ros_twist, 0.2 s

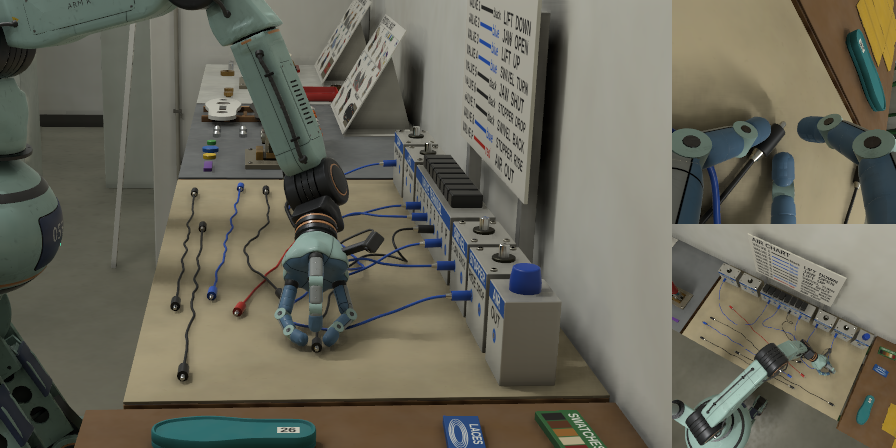R 471 -400 806, -4 -83 -55, -88 -24 41, 24, tips 0 -20 147, 18 10 147, -17 9 146. Base. Camera 401 -1763 1344, 7 96 -28, 100 -6 2

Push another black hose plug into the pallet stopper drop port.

twist: {linear: {x: -0.003, y: 0.001, z: -0.002}, angular: {x: 0.00, y: 0.00, z: 0.00}}
gripper: {position: 0.024}
thumb: {thumb_x: 0.000, thumb_y: 0.000, thumb_z: 0.000}
index: {index_x: 0.000, index_y: 0.000, index_z: 0.000}
middle: {middle_x: 0.000, middle_y: 0.000, middle_z: 0.000}
cmd_vel: {linear: {x: 0.000, y: 0.000}, angular: {z: 0.00}}
